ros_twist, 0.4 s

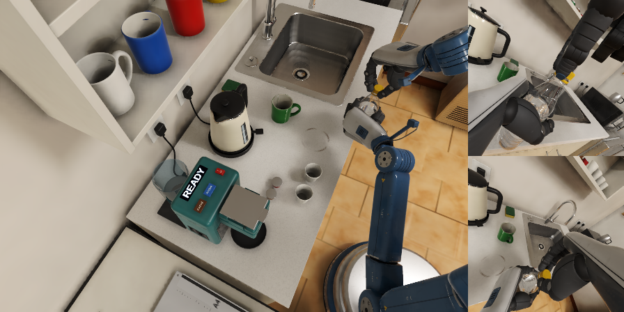R 628 129 266, 2 -5 -100, 99 10 1, 18, tips 19 43 176, 33 77 177, 9 88 179, -15 61 80, -31 60 72. L 667 85 129, 67 -66 -34, -71 -71 -1, 1, tips 21 -48 174, 30 -71 175, 6 -70 174, -16 -69 170, -39 -89 154. Camera 166 699 979, 47 -10 -88, -30 -95 -5

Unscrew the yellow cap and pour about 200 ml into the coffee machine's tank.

right_twist: {linear: {x: -0.014, y: 0.001, z: 0.000}, angular: {x: -0.04, y: 0.04, z: 1.52}}
right_gripper: {position: 0.002}
right_thumb: {thumb_x: 0.000, thumb_y: 0.000, thumb_z: 0.000}
right_index: {index_x: 0.000, index_y: 0.004, index_z: 0.002}
right_middle: {middle_x: 0.000, middle_y: 0.000, middle_z: 0.000}
right_ring: {ring_x: 0.000, ring_y: 0.000, ring_z: 0.000}
right_little: {little_x: 0.000, little_y: 0.000, little_z: 0.000}
left_twist: {linear: {x: 0.000, y: -0.001, z: 0.000}, angular: {x: 0.00, y: 0.00, z: 0.00}}
left_gripper: {position: 0.000}
left_thumb: {thumb_x: 0.000, thumb_y: 0.000, thumb_z: 0.000}
left_index: {index_x: -0.001, index_y: -0.003, index_z: 0.003}
left_middle: {middle_x: 0.000, middle_y: 0.000, middle_z: 0.000}
left_ring: {ring_x: 0.000, ring_y: 0.000, ring_z: 0.000}
left_little: {little_x: 0.000, little_y: 0.000, little_z: 0.000}
